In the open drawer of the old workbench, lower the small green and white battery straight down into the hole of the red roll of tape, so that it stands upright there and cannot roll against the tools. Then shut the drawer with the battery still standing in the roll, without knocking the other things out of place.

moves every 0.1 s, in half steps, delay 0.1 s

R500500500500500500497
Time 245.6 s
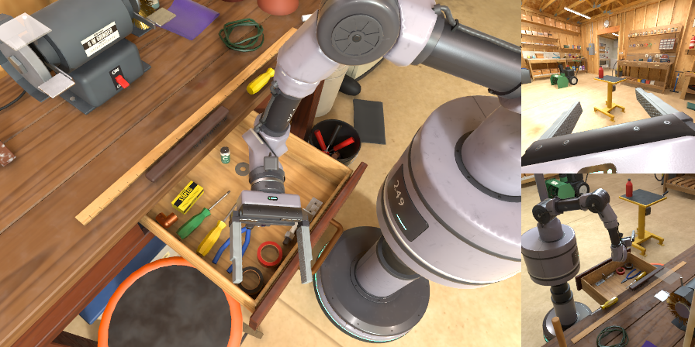C559 R517648291506507400403476493110e538568355

R499504508502498504500
R497508523507496509494
R498512530514490516500
R499514528521480524494
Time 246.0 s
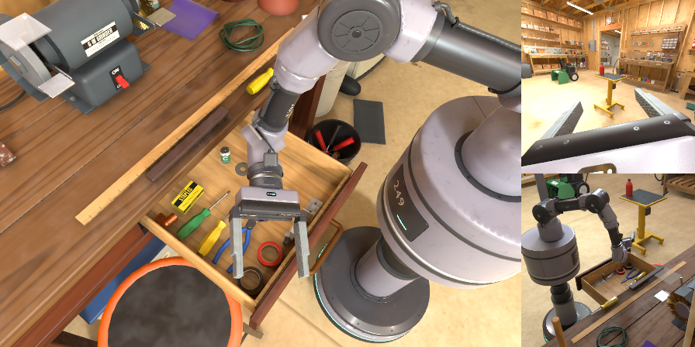C559 R517650294508511401405471489104e538567356

R499514524526474529500
R501514522528472531497
R503514522530470529500
R501514522530470529497
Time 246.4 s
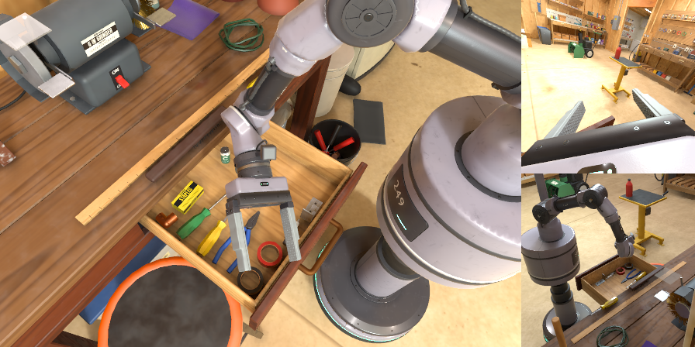C559 R517653299522533408418455465098e540562356

R499514522528468529500
R499512524527468527497
R499512524529468527500
R499512524529468527496
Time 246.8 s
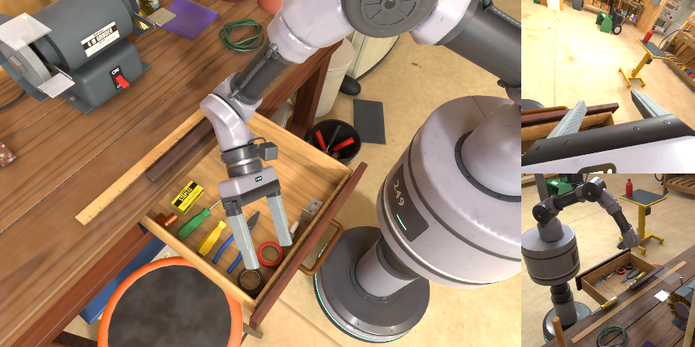C559 R516656305532557424440450437092e543555352

R499514526527466527500
R497514529527464525497
R497512529527464523500
R497512529527464523497
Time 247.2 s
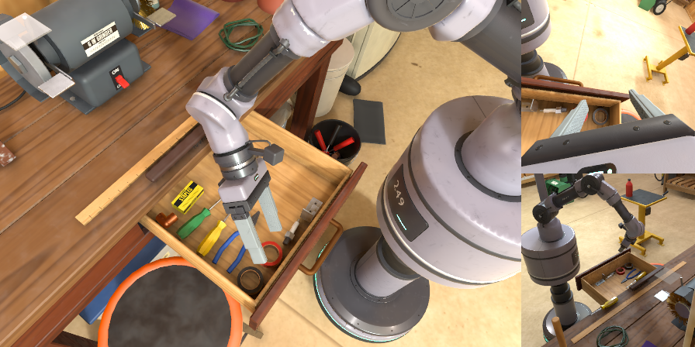C559 R516659311536577447469456416085e545548346

R496510531527462523500
R496510533527462521497
R496512533526462519500
R494510533526460519497
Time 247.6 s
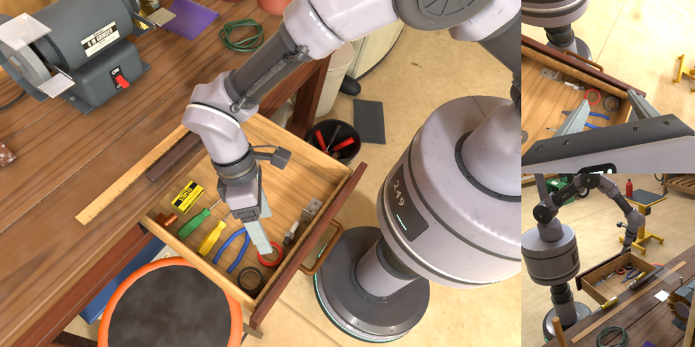C559 R515661318533591473502471404079e548543340

R494510533526458517500
R494510535526458515496
R492510535524458513500
R494510535524456513497
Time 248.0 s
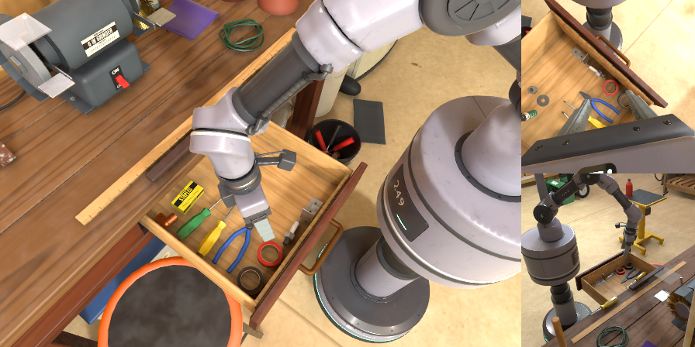C559 R513663326525597500535491407072e551540334

R494510537523456511500
R492508537523454509497
R490508539521454508500
R492510539521454506497
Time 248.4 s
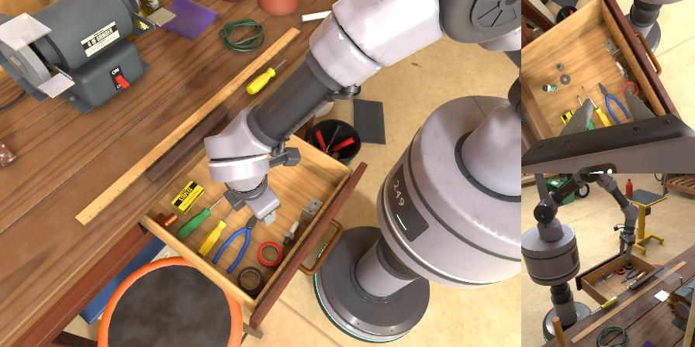C559 R511665335513597522565509424066e553538330

R493510541523454503500
R491510541522454501497
R491510541520454500500
R491510543520454498497
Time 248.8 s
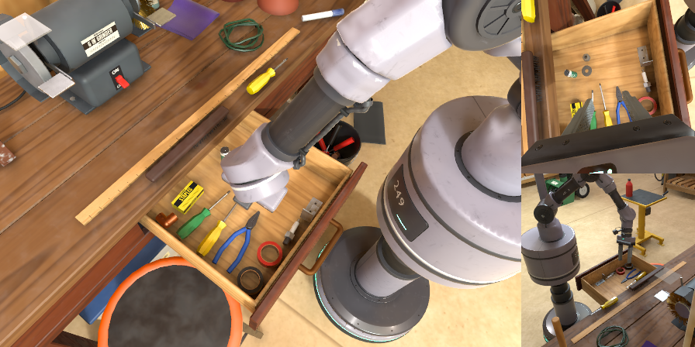C559 R508667344500592538586519453060e553539327

R491510545520452498500
R489512548518452496496
R489514548517454494500
R490514550517454494497
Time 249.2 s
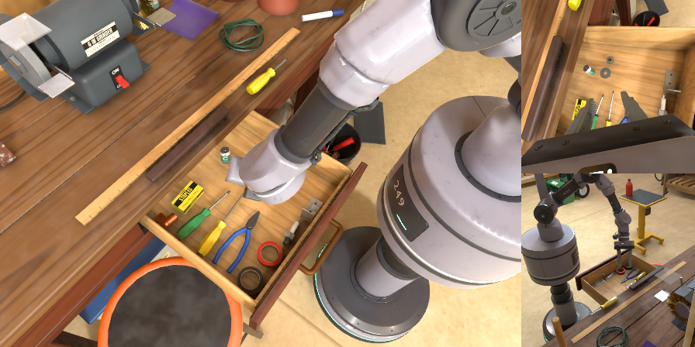C559 R505670354487587547597520490053e552540328

R488514552517454492500
R488516554517452492500
R486520556515452492500
R486522556511452491500
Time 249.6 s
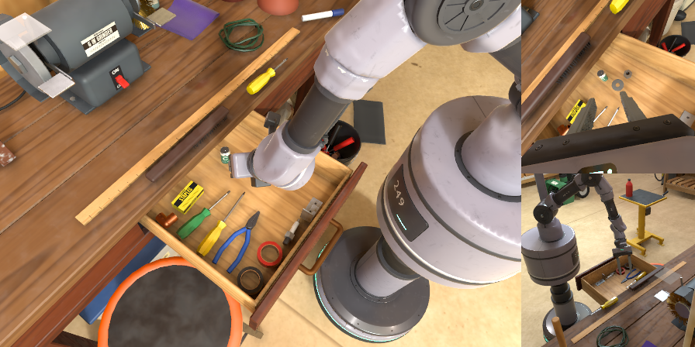C559 R502673365474582550595513528050e549542333

R484524556509452491500
R482528556507452491500
R482532550505454491500
R483534546503458494500
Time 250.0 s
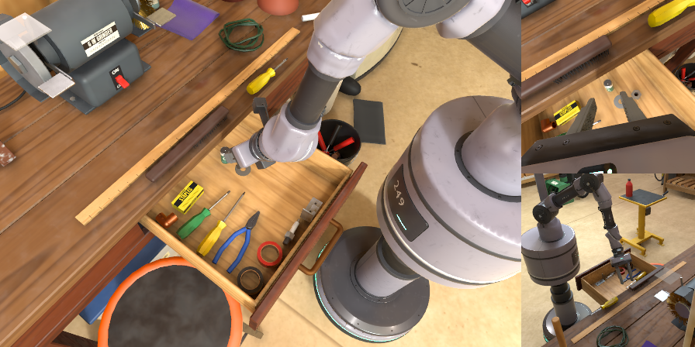C559 R498679378463582544579503561050e547546345

R484532536502470496500
R485530526500484498500
R490522515
hold
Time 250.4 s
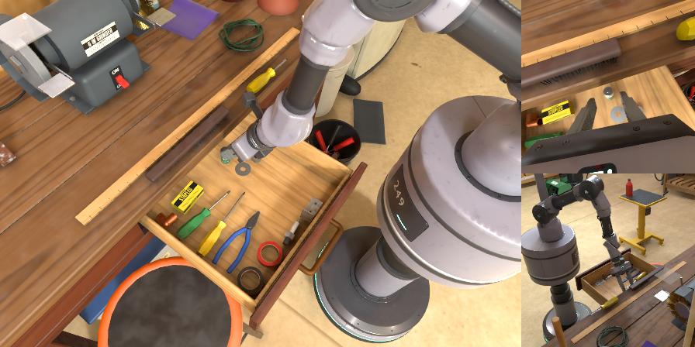C559 R494686385459583537566500575050e545552355

R500500502
R500500502500500500500
hold
hold
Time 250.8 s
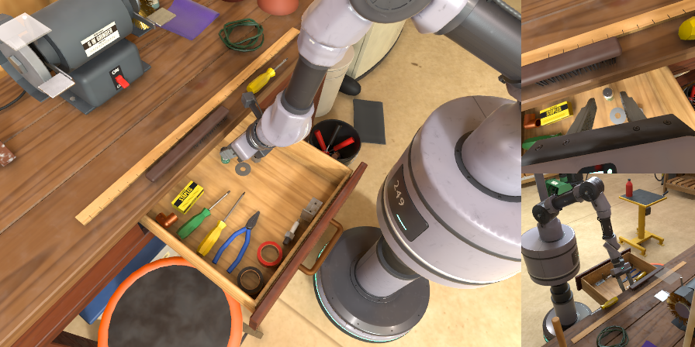C559 R494686385459583537566500575050e544553356

R496506502
R493516507
R487526512
R482534514
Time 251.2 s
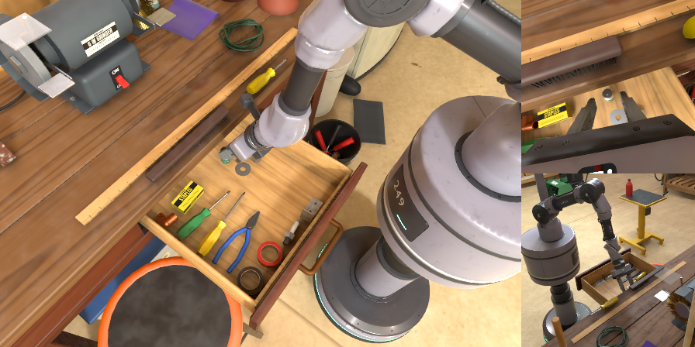C559 R493689386459583537566500575050e543554357

R482536514
R485530512
R489522509
R493514507
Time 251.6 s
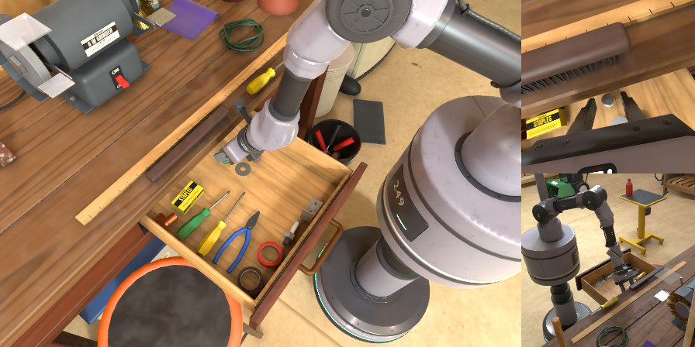C559 R489696389459583537566500575050e541562359

R496508504
hold
hold
R500500500500500500460
R498500500500500500460
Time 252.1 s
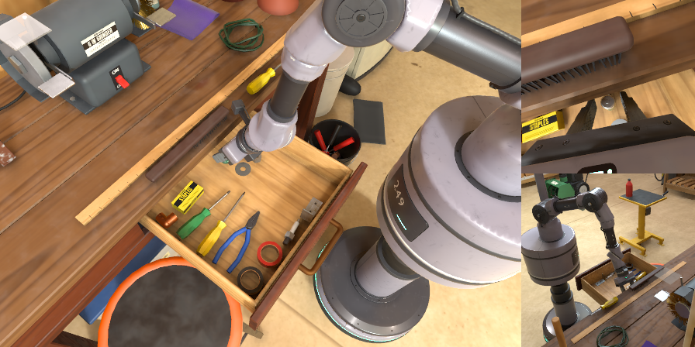C559 R489698390459583537566500575050e540564360

R500500500500500500460
R500500500500500500460
R500500500500500500475
hold
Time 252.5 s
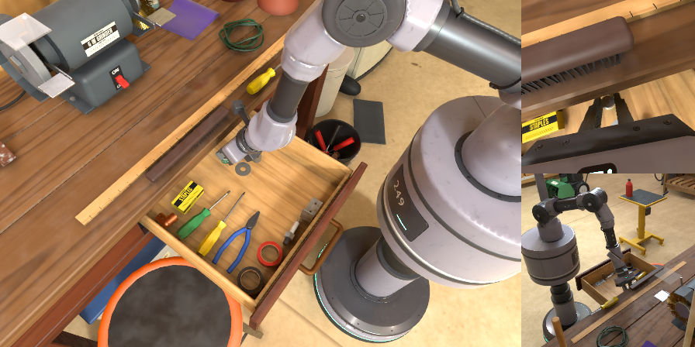C559 R488698390459583537566500575025e540565360

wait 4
R509482491
R518464484500496498500
R524458477501488492500
R525460473502478484500
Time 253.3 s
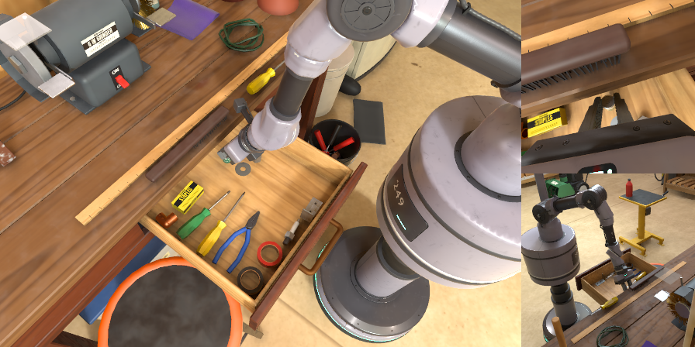C559 R490694388458583536565500576025e541560359

R525468471504472479500
R523474471502468480500
R519478470500468480500
R520482467500468480500
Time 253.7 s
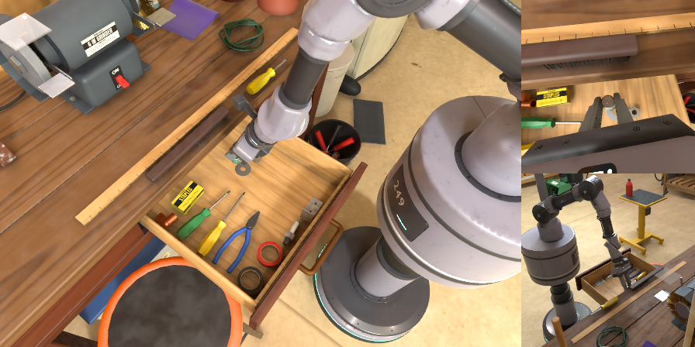C559 R496686382463588530548490587025e545550357

R520484463498466482500
R520486461496466484500
R517492460494466485500
R517496458494464487500
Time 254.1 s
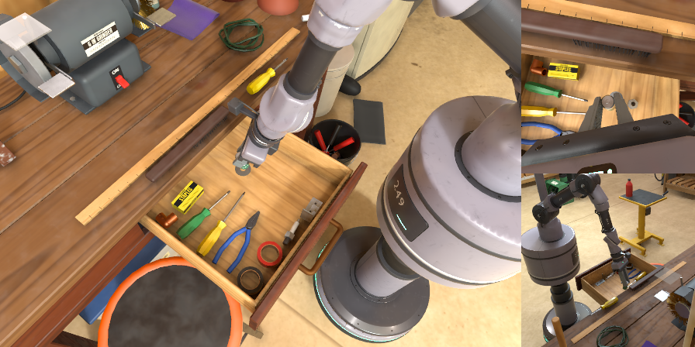C559 R500682374468592521523486596025e549544355

R517498458495464489500
R515498458493464489500
R515500458491464489500
R515500458491464491500
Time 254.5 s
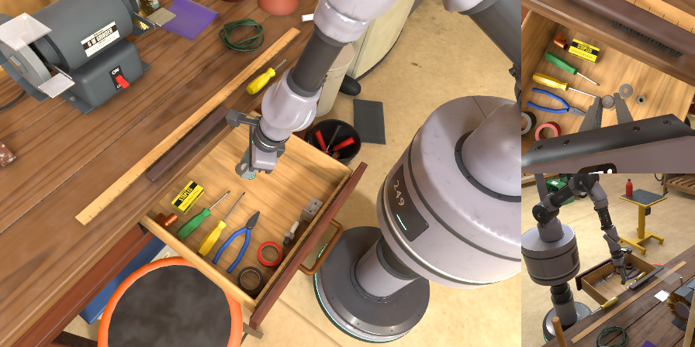C559 R504682365473596510495489599025e550542354

R515500456491464493500
R515500456489464495500
R513498456488464499500
R513498456486462502500
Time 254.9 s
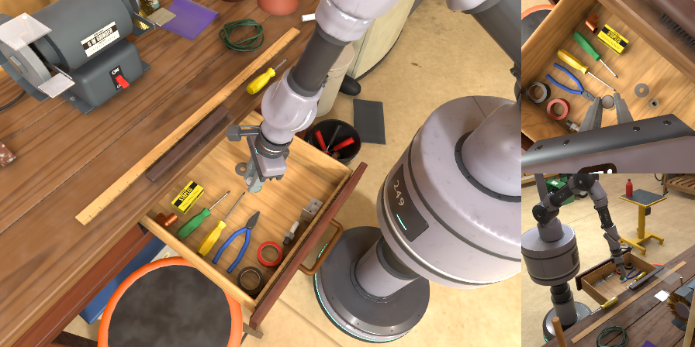C559 R507682356478598497468496595025e551541353

R515498456486462502500
R515498456488464501500
R515498454486464504500
R515498454487466506500
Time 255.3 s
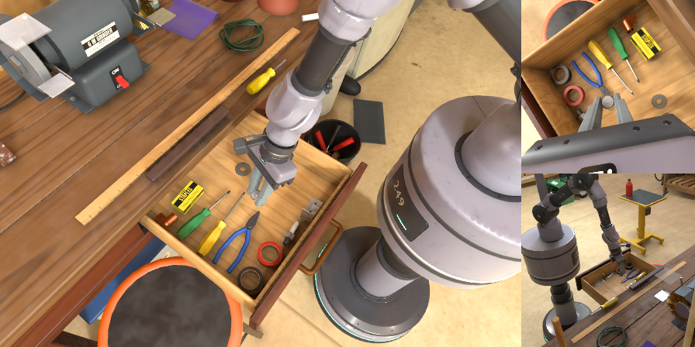C559 R510681346480596483443503582025e551541353

R515498456487466508500
R515498456485466508500
R515500456485466510500
R515502456485466512500
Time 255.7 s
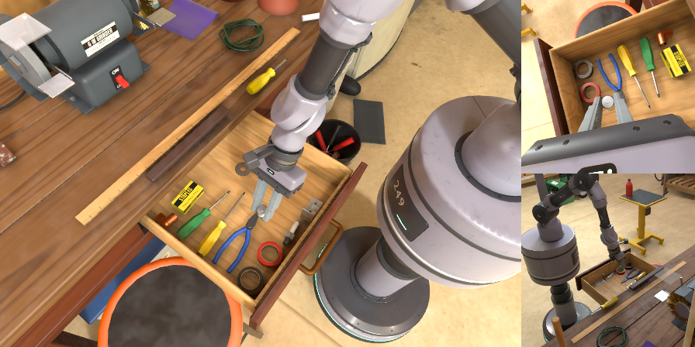C559 R514681336482593469424506564025e550541353

R515502456485466514500
R513504456485468514500
R513508460485472514500
R512512464487474512500
